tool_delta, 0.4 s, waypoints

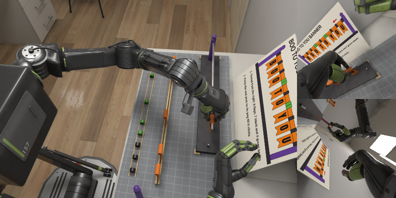R 220 606 256, 91 -12 40, -42 -27 87, 6, tips 15 36 124, 21 58 125, 4 58 125, -13 58 122, -28 60 109. L 160 709 424, 0 100 0, -99 0 16, 3, tips 16 -33 124, 16 -57 126, 7 -45 63, -11 -42 56, -22 -42 51. Base. Camera 844, -6 81 59, 100 7 0

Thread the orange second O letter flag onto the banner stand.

R500500500500500500501i500499500m500500500r500500500l500500500 L500500500500500500499t500501500i500499500m500500500r500500500l500500500 B500500500
